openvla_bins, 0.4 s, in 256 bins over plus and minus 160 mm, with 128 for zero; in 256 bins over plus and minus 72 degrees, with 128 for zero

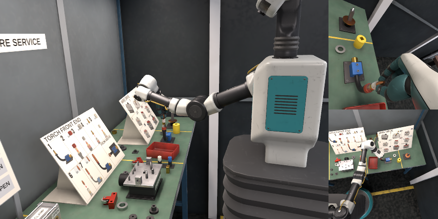R -3 35 1420, 4 96 27, 75 -21 62, 0, tips 15 36 125, 17 57 125, 6 45 63, -10 43 56, -22 42 51. Base. Camera 600, -4 -96 -27

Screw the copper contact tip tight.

128 128 128 128 128 128 0 127 124 130 127 132 130 128 128 128 128 128 128 128 128 128 128 128 128
